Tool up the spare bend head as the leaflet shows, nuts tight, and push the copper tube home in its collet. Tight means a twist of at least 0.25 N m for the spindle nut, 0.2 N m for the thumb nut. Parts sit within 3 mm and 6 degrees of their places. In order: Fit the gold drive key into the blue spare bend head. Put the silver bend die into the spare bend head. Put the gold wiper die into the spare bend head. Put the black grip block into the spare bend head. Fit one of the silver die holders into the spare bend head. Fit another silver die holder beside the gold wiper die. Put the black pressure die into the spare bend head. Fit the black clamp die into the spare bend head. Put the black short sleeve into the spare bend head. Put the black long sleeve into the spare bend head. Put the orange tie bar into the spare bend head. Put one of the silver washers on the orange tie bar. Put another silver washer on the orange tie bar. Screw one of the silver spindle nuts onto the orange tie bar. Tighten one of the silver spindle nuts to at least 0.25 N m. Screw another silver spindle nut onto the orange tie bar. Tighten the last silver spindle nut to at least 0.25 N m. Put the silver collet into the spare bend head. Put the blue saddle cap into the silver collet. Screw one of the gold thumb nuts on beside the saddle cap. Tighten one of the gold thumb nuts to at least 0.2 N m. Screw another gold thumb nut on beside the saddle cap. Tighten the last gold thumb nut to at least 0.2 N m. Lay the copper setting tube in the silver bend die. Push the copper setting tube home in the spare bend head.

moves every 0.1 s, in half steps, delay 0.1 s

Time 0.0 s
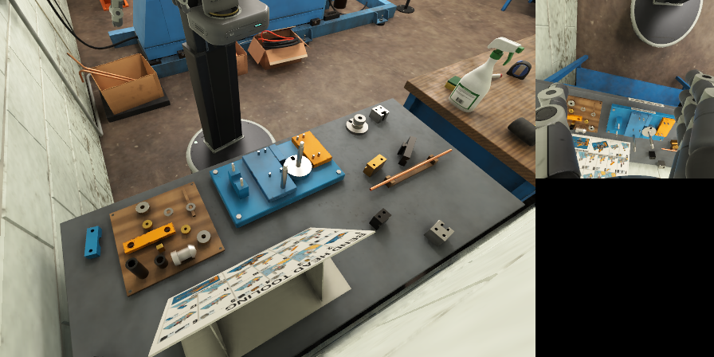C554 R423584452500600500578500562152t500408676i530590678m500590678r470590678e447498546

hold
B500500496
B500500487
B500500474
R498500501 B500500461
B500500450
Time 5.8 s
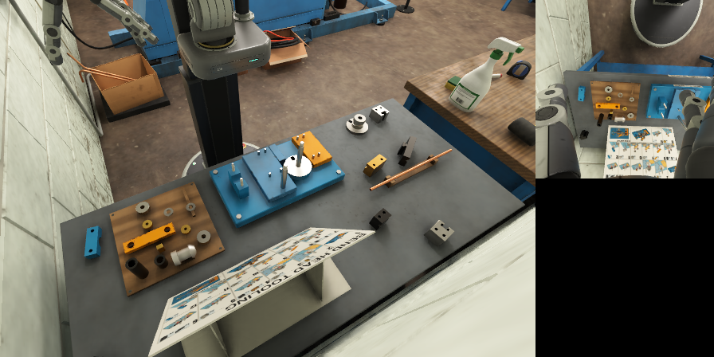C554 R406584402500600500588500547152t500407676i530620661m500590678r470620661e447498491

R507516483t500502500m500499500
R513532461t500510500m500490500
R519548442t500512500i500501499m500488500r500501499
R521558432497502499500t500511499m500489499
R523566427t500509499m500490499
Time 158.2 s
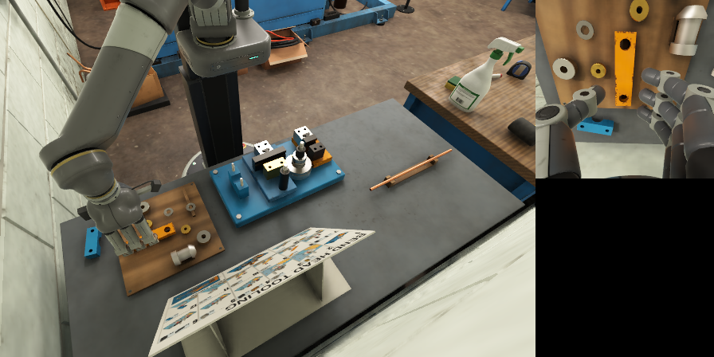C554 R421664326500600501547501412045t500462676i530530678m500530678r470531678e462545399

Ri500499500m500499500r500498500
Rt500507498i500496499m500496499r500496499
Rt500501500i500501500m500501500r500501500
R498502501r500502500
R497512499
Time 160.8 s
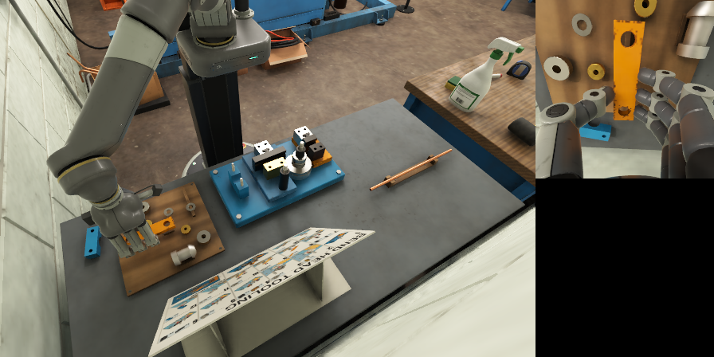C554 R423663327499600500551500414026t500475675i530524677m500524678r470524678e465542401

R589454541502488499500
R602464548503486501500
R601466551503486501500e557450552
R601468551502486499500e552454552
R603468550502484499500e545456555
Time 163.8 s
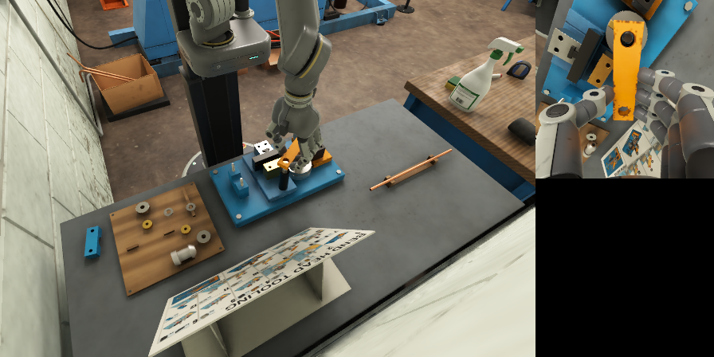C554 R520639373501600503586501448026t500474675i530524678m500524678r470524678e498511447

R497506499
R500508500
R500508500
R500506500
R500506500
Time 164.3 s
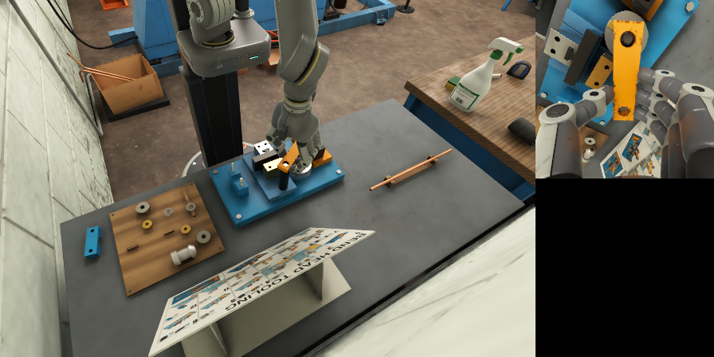C554 R520641372501600503585501448026t500474675i530524678m500524678r470524678e499512446

R498508501
R498508501
R500508500
R500508500
R500506500
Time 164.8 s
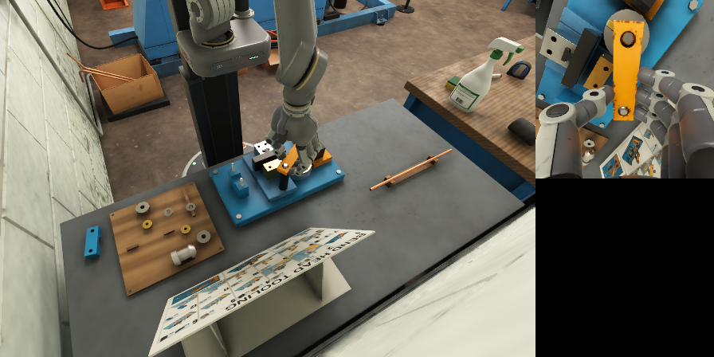C554 R520644373501600503585501448026t500474675i530524678m500524678r470524678e500513444

R500506500
R500508500
R500508500
R498504501
hold
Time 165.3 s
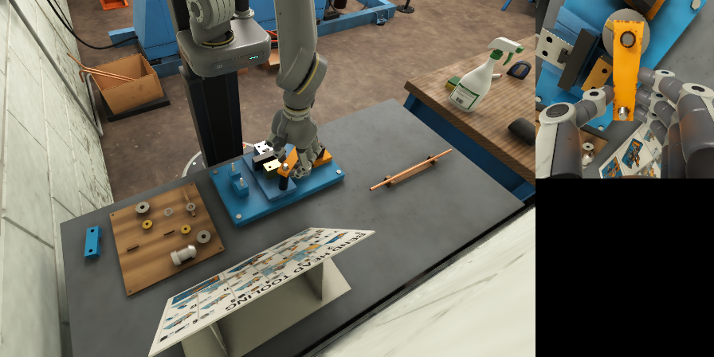C554 R520646373501600503585500448026t500474675i530524678m500524678r470524678e500513444

hold
R500498500
hold
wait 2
R500500500t500516494i500490496m500491497r500491497
R499504498t500507498i500496499m500496499r500496499
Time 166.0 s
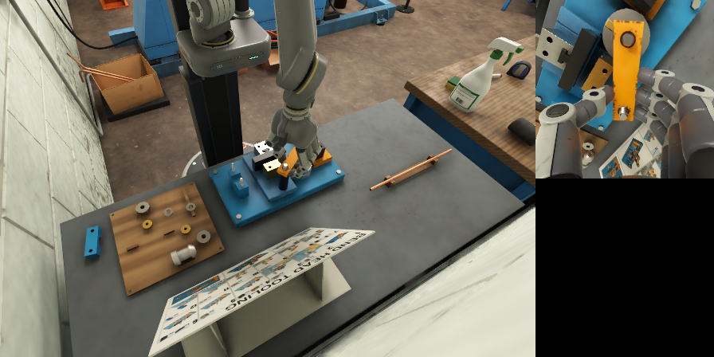C554 R520646373501600503585500448026t500474675i530524678m500524678r470524677e500513444

Rt500499500i500501500m500501500r500501500
R498500501t500498500i500502500m500502500r500502500
R498488501t500498500i500503500m500503500r500503500
R499478498t500497500i500504500m500504500r500504500
R499482498t500497500
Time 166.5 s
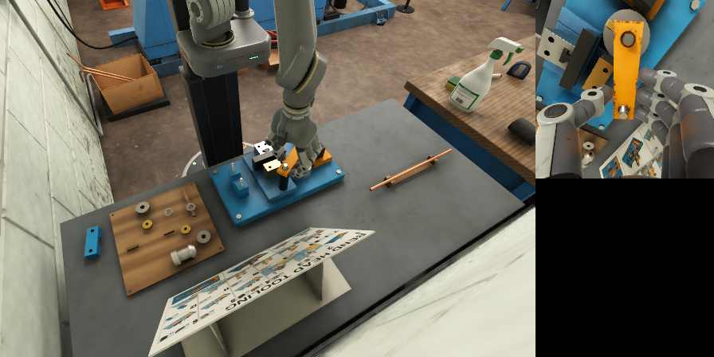C554 R520644372501600503585500448033t500471676i530527678m500527678r470527678e500513445

R500494500t500497500i500503500m500503500r500503500
Rm500502500
hold
Rt500499500i500501500
Rr500501500
Rt500496501i500505502m500503501r500506502
Rt500483505i500521504m500518504r500524505
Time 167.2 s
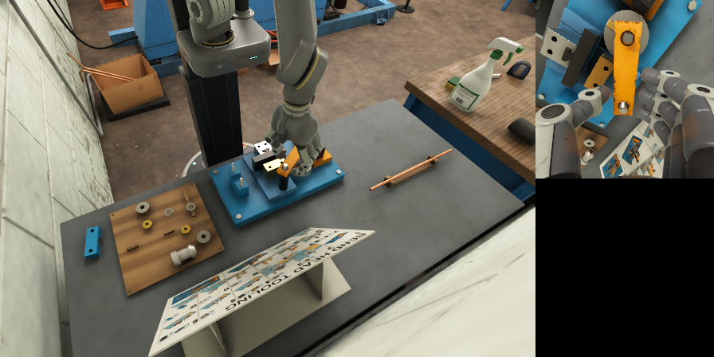C554 R520643372501600503585501448040t500467676i530531678m500531678r470531678e499512445

Rt500461506i500561498m500536505r500557500
Rt500447500i500577485m500551500r500572488
Rt500456495i500562480m500540496r500562480
Rm500525495r500539479
Rt500487496i500516489r500519486
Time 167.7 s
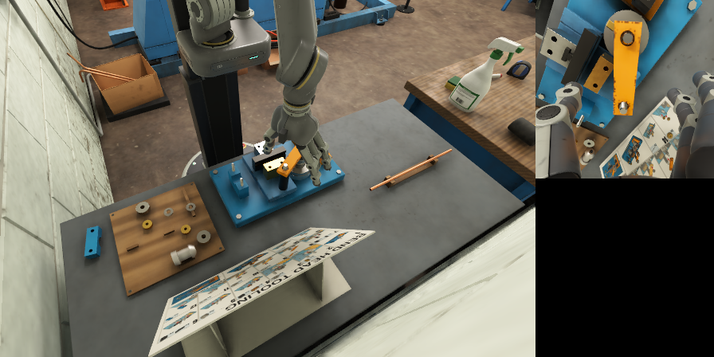C554 R520643372501600503585500448144t500415679i530611667m500583680r470611668e499512445

Rt500494498i500510492r500509492
Ri500507494r500505496
R495488498500504500500t500508499m500492499r500505495
R485468497500510500500t500511500m500489500
R464472492500516500500t500511499m500490499
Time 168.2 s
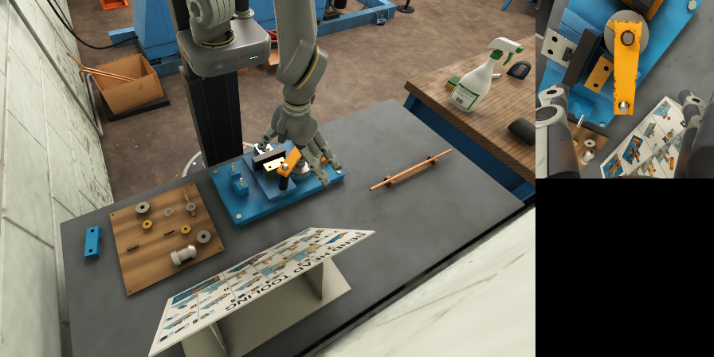C554 R519641372501600503584501446148t500413677i530622659m500584679r470623659e498511446

R433502484500522500500t500509499m500489499
R411528477501526502500t500508500m500489500
R405538474499530503500t500507500m500488500
R400538474498534501500t500506500m500488500
R398538475498534501500t500507500m500488500e490518460
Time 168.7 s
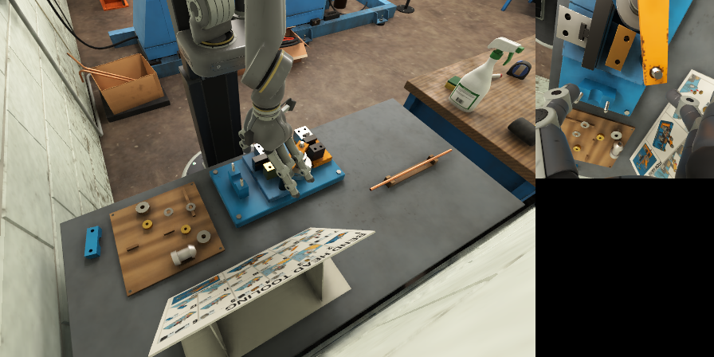C554 R495646366501600502566501425115t500427676i530622659m500565678r470624657e493512439

R397538473499536503500t500507499m500488500e493522456
R398538475499538503500t500508499m500488500e487524455
R398538475498538501500t500509499m500488498e482526453
R397538473498536501500t500509500m500488493
R398538475498536501500t500510500m500488487
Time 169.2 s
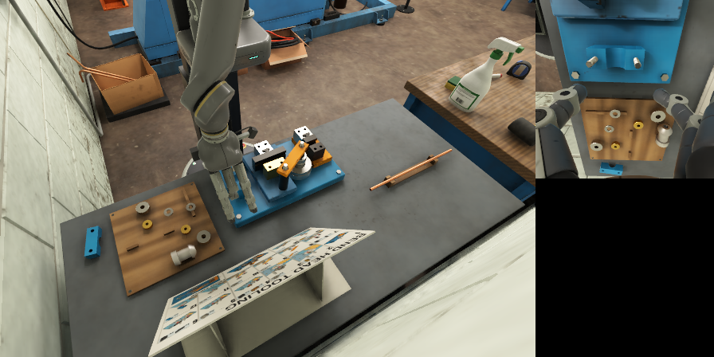C554 R469656360501600502538501408088t500437676i530622659m500548677r470624657e489520426

R398536475498534501500t500510500m500487485
R399534476498532501500t500510500m500489489
R404534476498530501500t500510497m500497495
R414534478498526501500t500512490m500498498e470538457
R424528481498520501500t500512486m500498500
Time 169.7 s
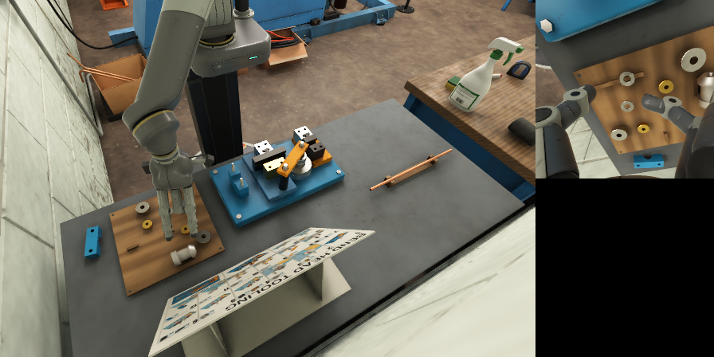C554 R440667352501600501505501400055t500454673i530622659m500532660r470624657e479530411

R445528486496514502500t500513485
R471532493496510502500t500509493m500499500
R490526498498506501500t500501502i500501499m500493497r500498503
R499512498t500495504i500502498m500499500r500501500
Rt500499498
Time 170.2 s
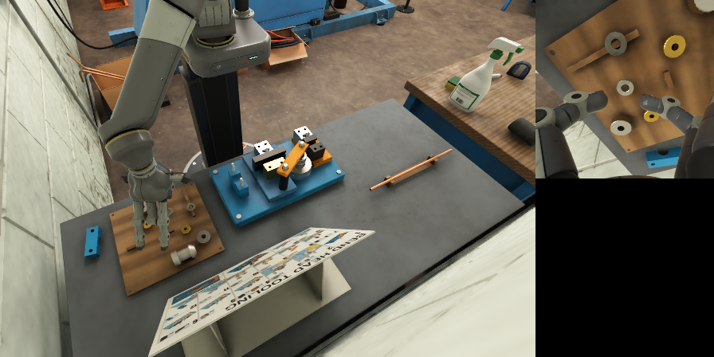C554 R432674350501600500496500400039t500465661i530622659m500527659r470624657e475536406

Rt500502496m500503501r500501499
Rt500504496
hold
Rt500503499
R500502500i500504496
R500506500
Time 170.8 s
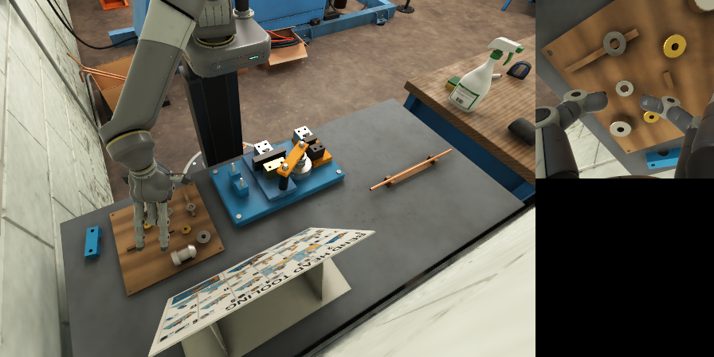C554 R432674350500600500496500400039t500467658i530622660m500530660r470625657e475536406

R500508500t500501500
R500508500501500502500
R500506500i500505496
R502508499
R500510500i500503498
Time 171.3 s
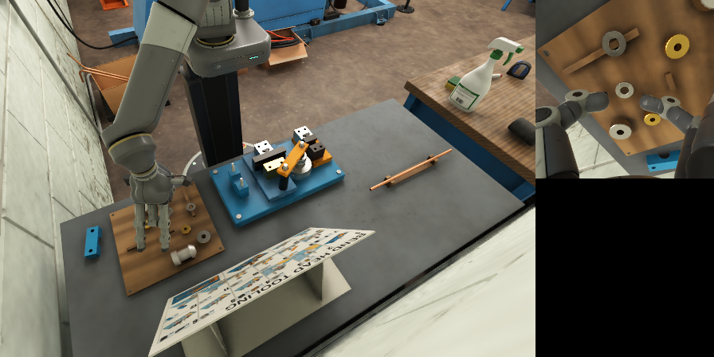C554 R432676350499600500496500400038t500468658i530624658m500530660r470625657e475538405

R498510501
R500508500
R500508500
R500510500
R500510500
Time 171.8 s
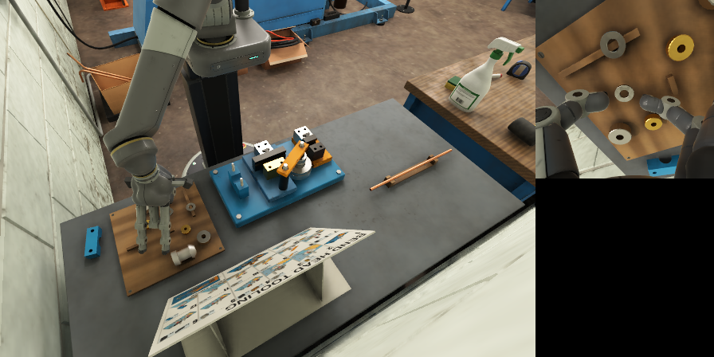C554 R431678350500600501496500400038t500468658i530624657m500530660r470625657e475539404

R500510500
R501510502
R501510502
R500508500
R500500500m500500501
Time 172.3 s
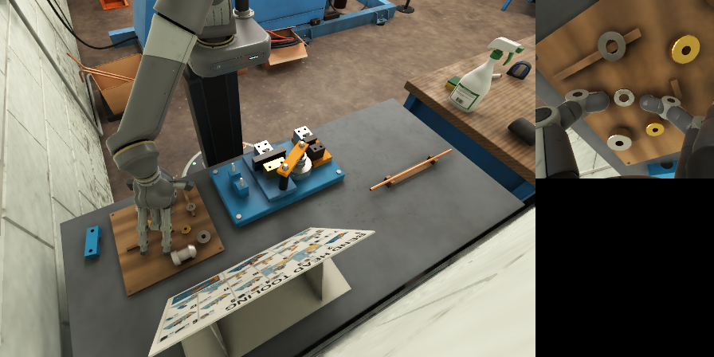C554 R432680350499600500496500400038t500468657i530624657m500530659r470625657e475540403

hold
hold
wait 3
Rt500505500m500495500
hold
Rm500495500
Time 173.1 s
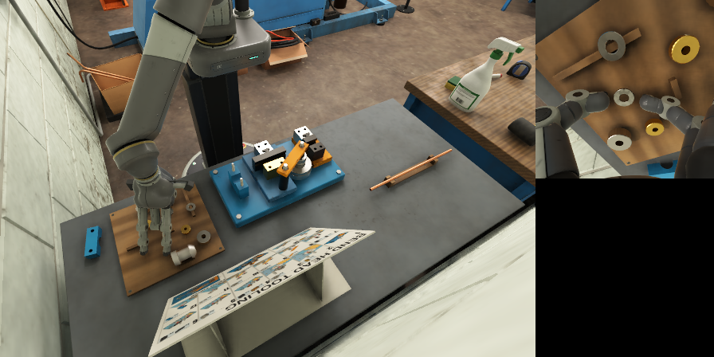C554 R432680350499600500496500400034t500470658i530624657m500527660r470625657e475540403

Rt500503500m500495500
Rm500496500
Rt500503500m500496500
Rt500503500m500496500
R500502500t500504500m500496500
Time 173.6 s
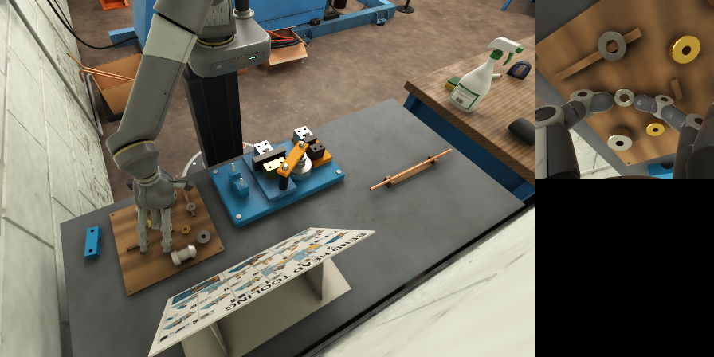C554 R432680350499600500496500400023t500474658i530624657m500521660r470625657e475540403

Rt500504500m500496500
Rt500499500m500500501
Rt500501499i500499501m500497499r500498502
Rt500502498i500495504m500495497r500493506
Rt500502499i500492507m500496498r500493506
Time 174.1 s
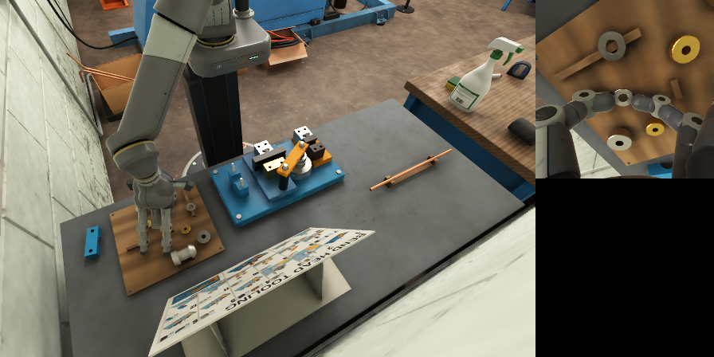C554 R432680350499600500496500400019t500476658i530621660m500518660r470621660e475540403

Rt500503499i500492507m500495498r500492506
Ri500492506r500492506
Rt500504499i500492506r500492506
Rr500492506
R500494504i500492506r500492505
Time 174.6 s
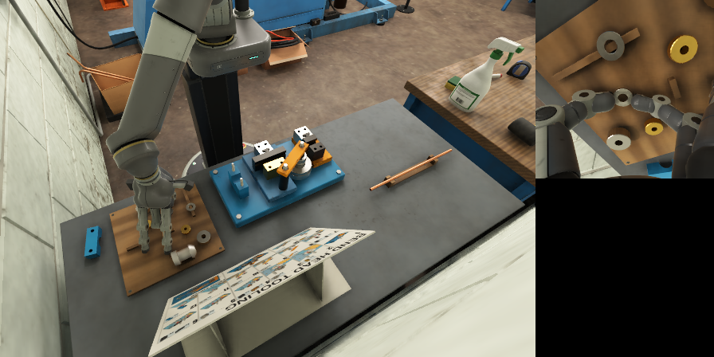C554 R431680349499600499496499400019t500476658i530617664m500518660r470616664e474540403

R500478504
R504456503504498498500i500494504r500492505
R510434502502496499500r500492505
R527424508501496502500
R554424521503494501500i500497502r500494503
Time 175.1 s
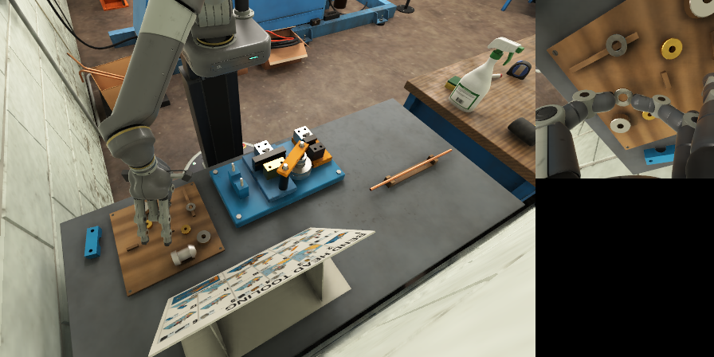C554 R434667351500600500499500400019t500476658i530608670m500518660r470604672e477531411

R578434529502492499500
R594454536502492499500
R603468541503494501500e554466560
R607472541503492501500e553470562
R606472541502492499500e543470563
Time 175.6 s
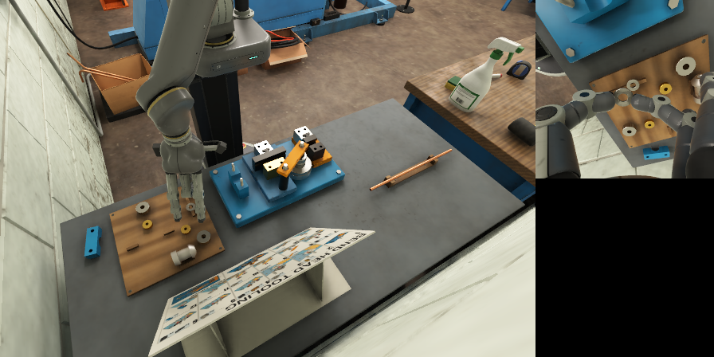C554 R460654361499600500506500400019t500476658i530606671m500518660r470600673e489518428

R603470541502492499500
R603472541502492499500
R606474541502492499500
R605472540500492500500
R605470540500492500500
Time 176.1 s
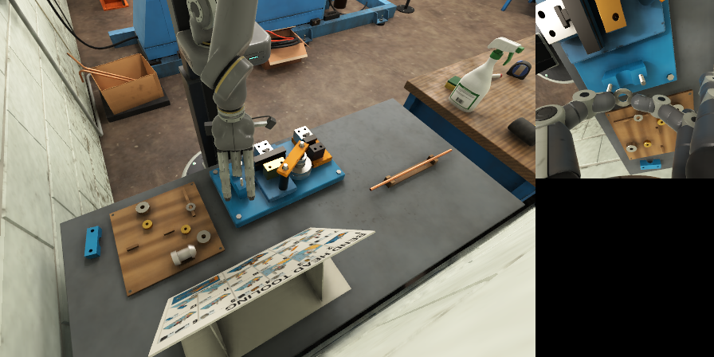C554 R489646372500600500513500401019t500476658i530606671m500518660r470600673e497511446

R605470540502492499500
R604472538502494499500e523492547
R600474540502494499500e523494544
R597474539502494499500
R587480536502494499500
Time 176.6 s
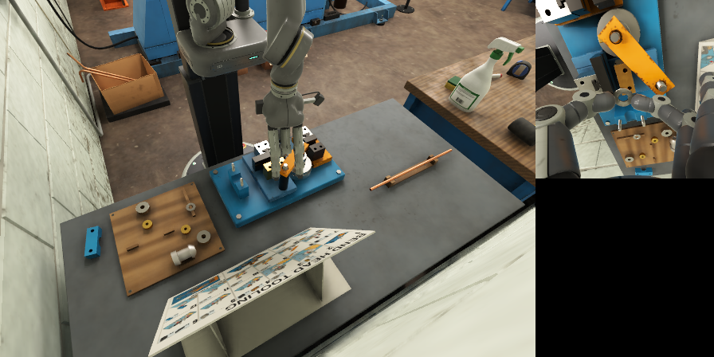C554 R520637384500600500520500402019t500476658i530606671m500518660r470600673e502508460

R570492529
R549506519500498500500
R524520508500498500500
R508522503
R500512500
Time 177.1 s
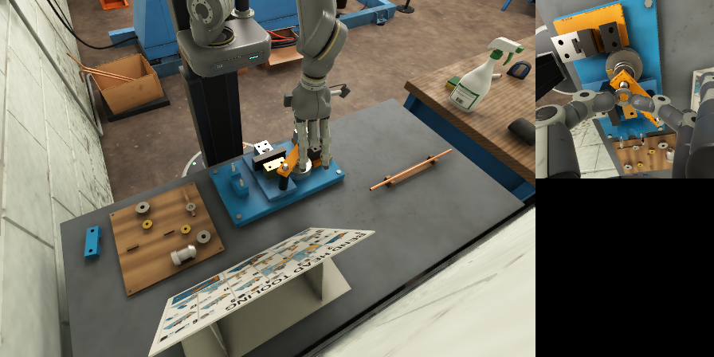C554 R530640388499600500522501402019t500476658i530606671m500518660r470600673e507510462

hold
hold
hold
R499502498
R500506500
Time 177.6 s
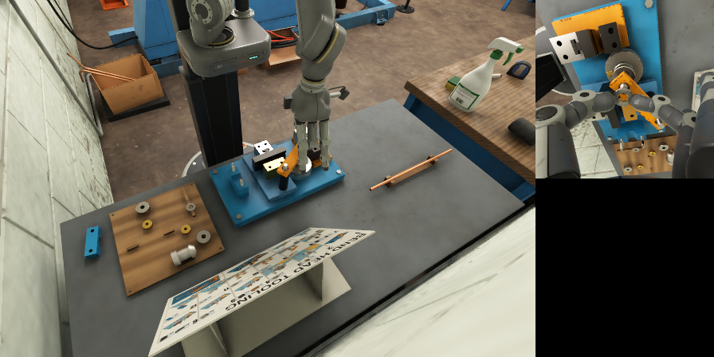C554 R529640388500600500522500402019t500476658i530606671m500518660r470600673e507510461

R502510499
R502510499497498499500
R502510499
R501510502
R500510500
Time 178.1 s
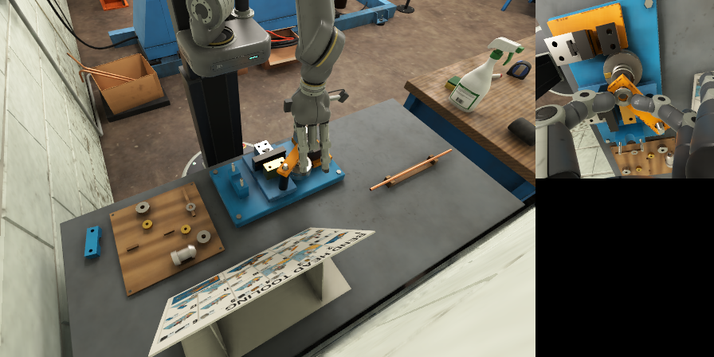C554 R530643388500600499523499403019t500476658i530606671m500518660r470600673e508511461

R500510500
R500508500
R500510500
R500510500
R500510500
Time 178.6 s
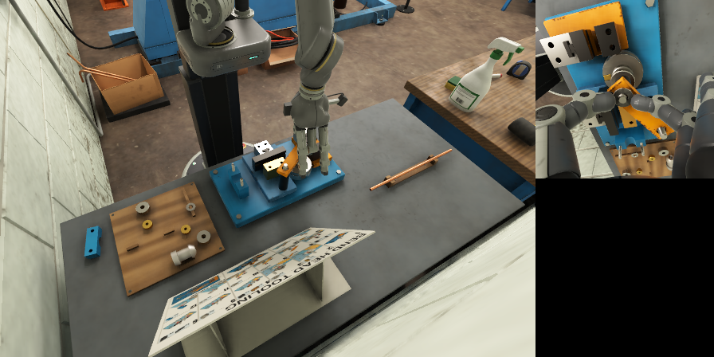C554 R530646387500600499523499403019t500476658i530606671m500518660r470600673e509512460

R500508500
hold
hold
R500500500500502500500m500496499
Rt500501499m500498499
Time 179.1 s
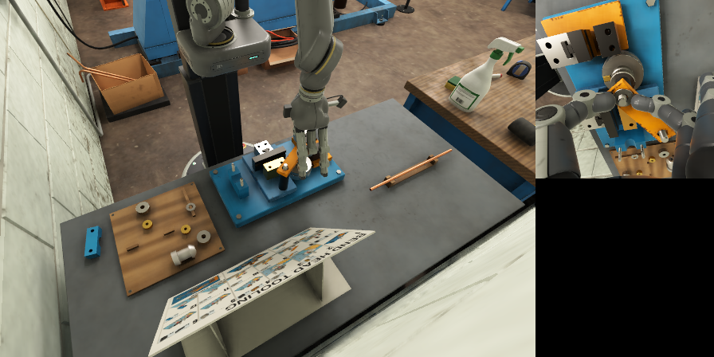C554 R530647387500600499522499402019t500476658i530606671m500518660r470600673e510512459

R500500500500500500500t500499500m500501500
R500498500t500498500m500502500
R500484500t500496500m500504500
R495468498500504500500t500492500i500506496m500510500r500508496
R477458492500510500500t500494500i500512492r500514492
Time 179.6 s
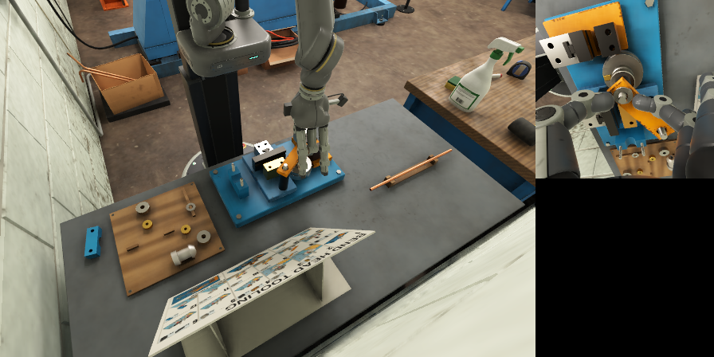C554 R530643387500600499521499402027t500472658i530607671m500523660r470602673e508511461

R457460482500516500500t500497500i500512491m500506500r500516490
R430482471502518499500i500510492r500515490e484494491
R408508463502520499500i500508493r500511492e490504473
R402522459501522502500i500506495r500507494
R399522458501522502500i500504496
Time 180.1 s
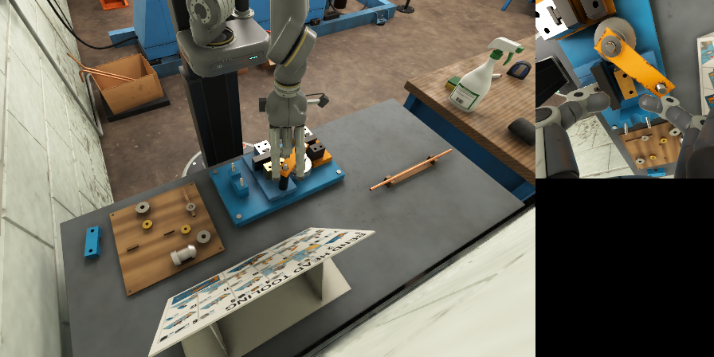C554 R509640379500600500503500400036t500469658i530622659m500528660r470623659e503510456

R399522458500524500500r500502498
R401522457500524500500
R402524459500524500500i500501499r500503497
R402524459500526500500r500505496
R399524458498526501500
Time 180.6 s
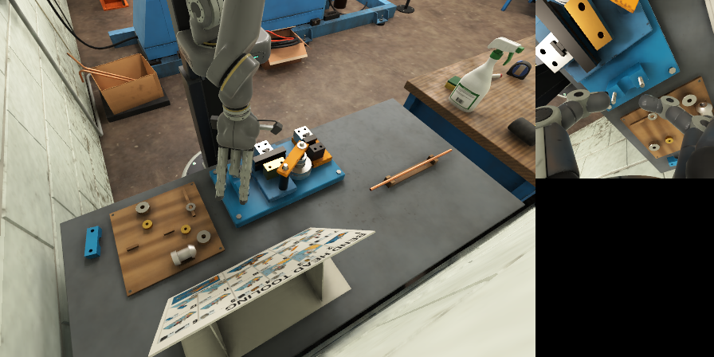C554 R479648366501600501477501403036t500469658i530624657m500529660r470623659e499514441

R398524457498524501500r500503497e486530439
R401524457500524500500
R403524458500524500500
R410536462498522501500
R422550469498520501500
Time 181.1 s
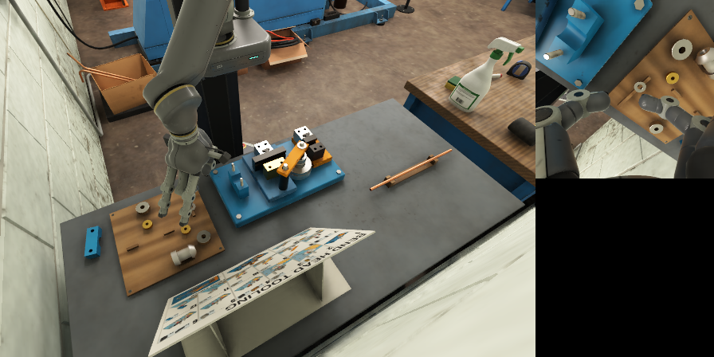C554 R452657355501600501456502410036t500469658i530624657m500529660r470625657e492524422

R451562481498516501500
R477564490498514501500
R492554497498510501500
R500542500498506501500
R502522499
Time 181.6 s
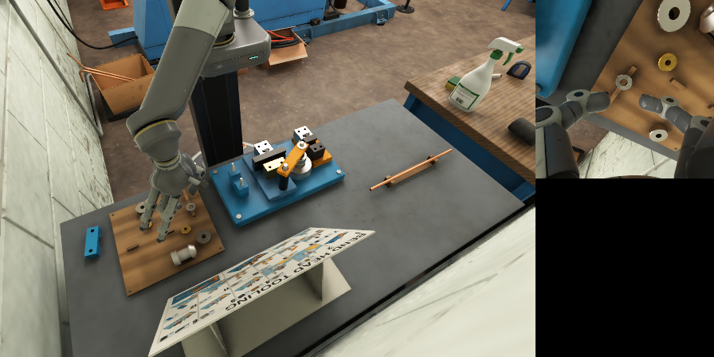C554 R447671353501600501447501415036t500469658i530624657m500529660r470625657e489535411

hold
hold
R501500502
hold
R500502500
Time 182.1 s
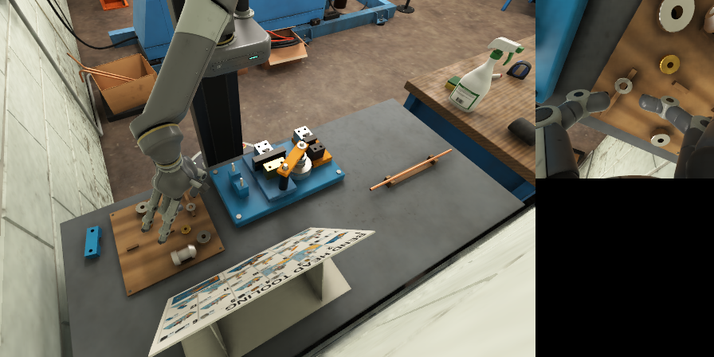C554 R447671353501600501447501415036t500469658i530624657m500529660r470625657e489535411

R502506499
R502508499
R502508499
R503508501
R503508501
